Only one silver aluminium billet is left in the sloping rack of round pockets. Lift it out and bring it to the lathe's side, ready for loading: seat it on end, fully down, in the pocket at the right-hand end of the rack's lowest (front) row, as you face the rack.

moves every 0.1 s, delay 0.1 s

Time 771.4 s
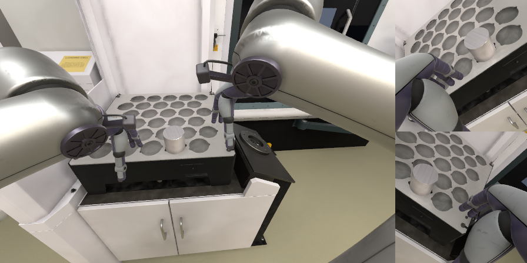C532 R515553328500600500490500600106t516488636i528615637m505616638r482616634 L451569320500600499511499401105t517512636i528385637m506384638r482384634

hold
Rt500498500i500503499m500501500
Rt500491496i501512494m500507496r500503498
Rt500482490i502522486m500515491r499512493
Rt502477485i503524481m500520485r498520487
Rt504481484i502515486m500519484r498520485
Rt500489489i501509490r498517485
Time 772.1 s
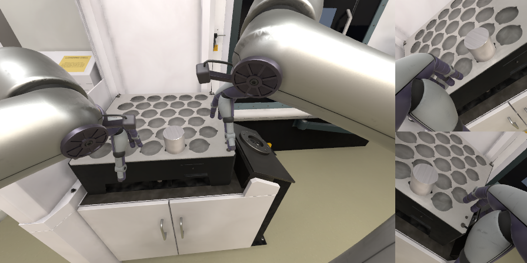C532 R515553328500600500490500600106t517470626i531636624m506630629r481628627 L451569320500600499511499401105t517512636i528385637m505384638r482384634

Rm500509491
Rm500505495r499506494
Rt499500500i500498501m500501500r500499500
R500503504500500503500t499506505i499492507m500493508r501492507
R500508511500500507500t500509509i499488511m500488511r501488511
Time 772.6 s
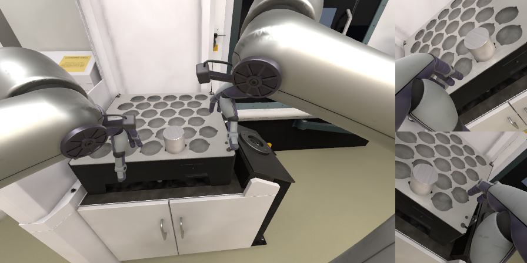C532 R515553328500600500490500600106t517459616i532644615m505645615r479645612 L451569320500600499511499401105t517512636i528385637m506384638r482384634

R500514519501500512500t500512510i499489511m500487511r501489510
R499518525501499516500t500511508i499488509m500487509r501489509
R499520528501499519500t500509506i499494504m500495504r501495504
R499521529501500519500i500496503m500498502r501495504
R498521529502500519500i500495502m500499500
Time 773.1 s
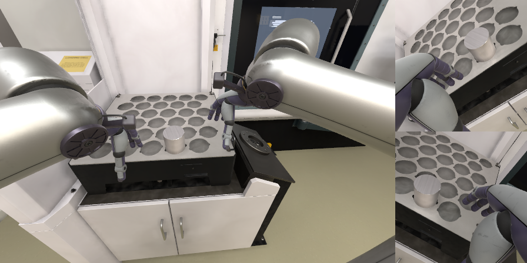C532 R513561339477597500489497599106t517475628i530627629m505628630r481628626 L451569320500600499511499401105t517512636i528385637m506384638r482384634

R497521529502500519500t500492495i500498501m500498501
R497522529502500519500t500497498i500499501m500498502
R496522528502500519500t500500499
R496523528501500519500t500503502
R496522528501500519500t500505502i500499500m500499500
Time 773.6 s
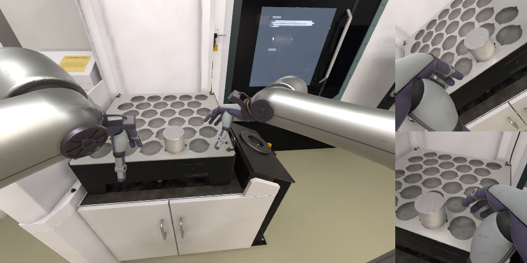C532 R510572354445584501490492599106t517474628i530625631m506626632r481626628 L451569320500600499511499401105t517512636i528385637m506384638r482384634

R495522528501500518500t500512505i500492503m500495501
R495521526501501517500t500500501i500501500m500500499
R493521524501500516500t500498499i500502499m500502499
R491521523501500517500
R489520523501500517500m500501500
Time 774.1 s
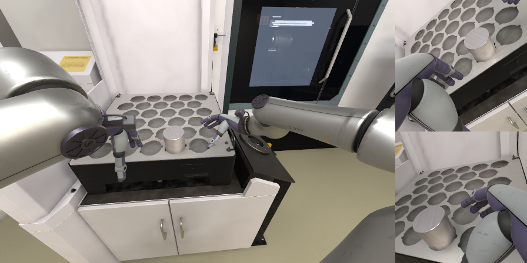C532 R506583368421562502493488599106t517479631i529624632m506625632r481626628 L451569320500600499511499401105t517512636i528385637m506384638r482384634

R487521523501499518500t500499500
R484521523501499519500
R482521522501500519500
R479521520501500519500
R475521517501499519500
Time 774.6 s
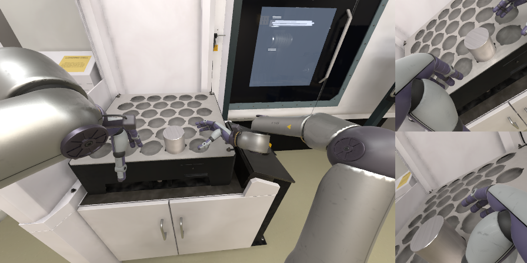C532 R497593381406533502497484599106t517478630i529624631m506626632r481626628 L451569320500600499511499401105t517512636i528385637m506384638r482384634

R473518513501499519500
R476514508501500516500
R481510503500500512500
R489505500
hold
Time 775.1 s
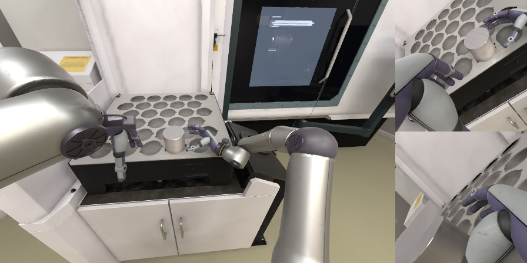C532 R485600387400504502501482598106t517478630i529624631m506626632r481626628 L451569320500600499511499401105t517512636i528385637m505384638r482384634

hold
R499500500
hold
hold
R493500499
R483501499
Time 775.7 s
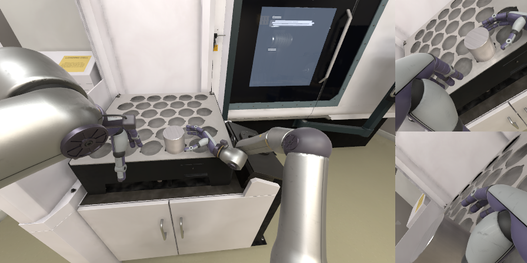C532 R484601387400503502501483598106t517478630i529624631m506626632r481626628 L451569320500600499511499401105t517512636i528385637m505384638r482384634

R474501500501500501500
R469501500
R469501500
R475500500
R481500500
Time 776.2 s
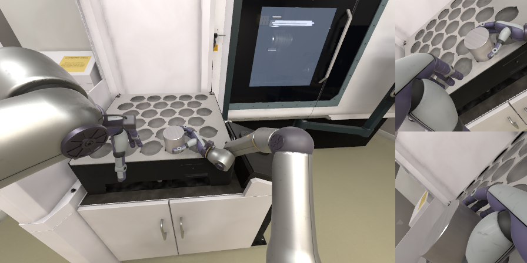C532 R470601387400502501501482598106t517478630i529624631m505626632r481626628 L451569320500600499511499401105t517512636i528385637m505384638r482384634

R486500499
R492500500
hold
hold
Ri500498502m500498502r500499501
R500500500i499487505m500488504r501485505
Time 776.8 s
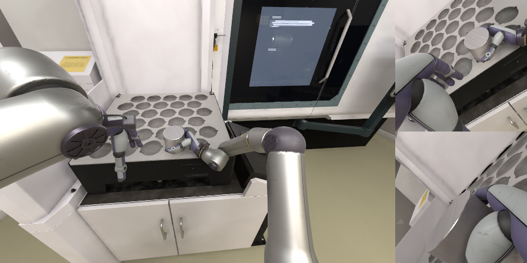C532 R464601387400502501501482598106t517478630i529624631m506626632r481626628 L451569320500600499511499401105t517512636i528385637m505384638r482384634

Ri498485505m500484503r502484504
Ri498484504m500487503r501484504
Ri498484503m500489503r501484502
Ri498484502m500484500r501484501
Ri498484502m500484500r501484501
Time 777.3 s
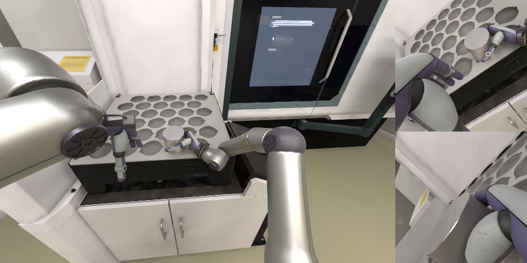C532 R465601387400502502501482598106t517478630i528609637m506608637r483606634 L451569320500600499511499401105t517512636i528385637m505384638r482384634

Ri498484501m500484499r501484500
Ri498484501m500484498r501484500
Ri498484501m500484498r501484499
Ri499484500
Rt498501500r501485499
Rt499501500
Rt499507503i499494501m500498501r500500499
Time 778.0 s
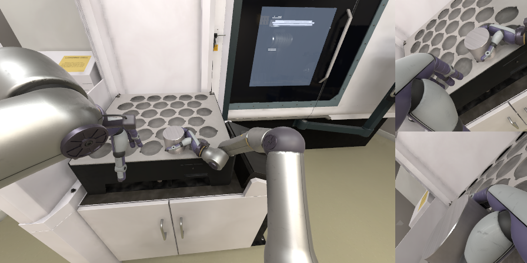C532 R465601388400501502502481598105t518477630i527600637m505597637r484598634 L451569320500600499511499401105t517512636i528385637m505384638r482384634

Rt499521506i499486501m500494500r500498500
Rt499533507i498476500m500488499r500495500
Rt500531504i498470499m500484498r501492500
hold
Ri498471499m500483497r501492500
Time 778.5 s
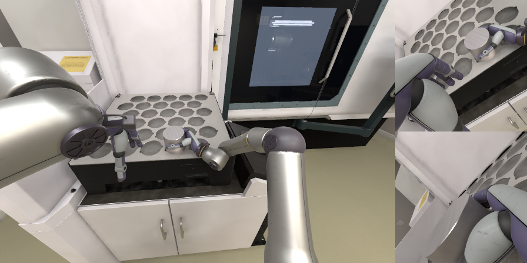C532 R465601388400501502501481598091t518494635i527604637m506599638r484602634 L451569320500600499511499401105t517512636i528385637m505384638r482384634

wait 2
R499496498
R499490498
R500484498
R500478497t501526502m500484498r500494500
R501472497
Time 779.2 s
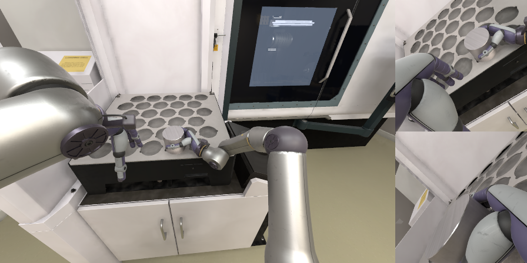C532 R465599387400502501501483599091t513494635i527604637m506600638r484603634 L451569320500600499511499401105t517512636i528385637m506384638r482384634

R502470496501500500500
R508470497501500498500
R515473497501500497500
R526480499501501497500
R533489500500501496500
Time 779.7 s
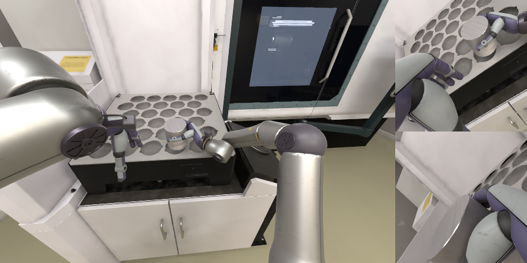C532 R469588385400502501501482598091t512494635i527604637m506600638r483604633 L451569320500600499511499401105t517512636i528385637m505384638r482384634

R538494502
R539497503501500497500
R534501503501500496500
R529502503
R521502502501500497500
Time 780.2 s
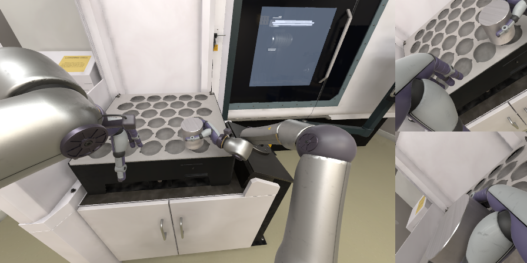C532 R488589387400506502501483598091t511494635i527604637m505600638r483604633 L451569320500600499511499401105t517512636i528385637m506384638r482384634

R516502502
R508499500
hold
hold
R500496500500500498500
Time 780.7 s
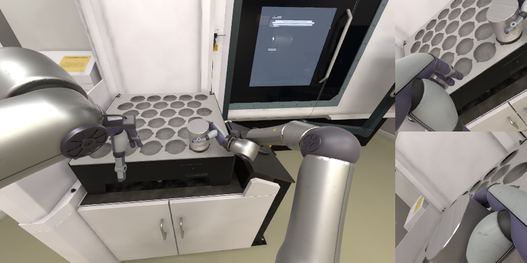C532 R494591388400507502501482598091t511494635i527604637m506600638r483604633 L451569320500600499511499401105t517512636i528385637m506384638r482384634

hold
R500495499
R499496499
R499500502499500496500
R498504505497501494500
R498504504
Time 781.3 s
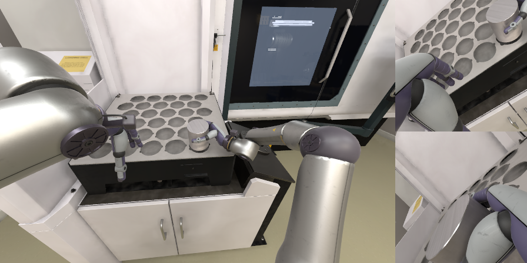C532 R494592388400509503501483599091t512494635i527604637m505600638r483604633 L451569320500600499511499401105t517512636i528385637m506384638r482384634

R498503502
R497501501500500498500
R495499500
R497500499500500500500
R501503500500499501500
